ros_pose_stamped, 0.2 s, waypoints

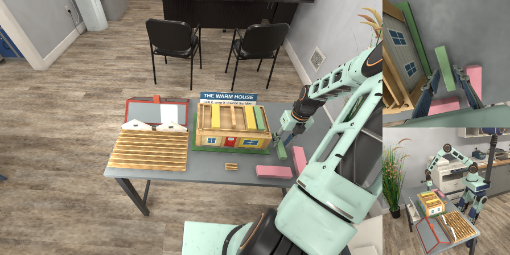R 497 -235 34, 0 0 -100, 4 -100 0, 41. Base. Camera -4 141 729, 63 5 -78, 7 -100 0
pose: {position: {x: 0.4965, y: -0.2353, z: 0.0339}, orientation: {x: -1.000, y: -0.022, z: -0.001, w: 0.000}}
gripper: {position: 0.0412}
base: {forward: 0.0000, left: 0.0000, turn_left: 0.000}

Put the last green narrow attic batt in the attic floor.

pose: {position: {x: 0.4965, y: -0.2353, z: 0.0338}, orientation: {x: -1.000, y: -0.022, z: -0.001, w: 0.000}}
gripper: {position: 0.0202}
base: {forward: -0.0001, left: 0.0001, turn_left: 0.000}
